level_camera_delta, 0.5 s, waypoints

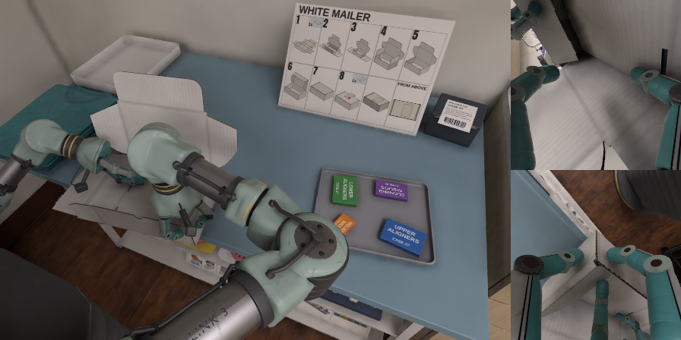R -183 588 361, -3 100 3, -100 -3 4, 40, tips 0 -25 145, 21 11 145, -25 25 146. L -322 591 530, 90 42 -9, -43 90 -8, 93, tips 0 53 146, 48 -28 146, -48 -28 147. Base. Camera 1511, -4 76 65, 100 6 0

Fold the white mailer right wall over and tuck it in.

R511518496495505496485t500506498i490496496m514482495 L495533499498500505509t500509500i503498500m497499500 B500500500
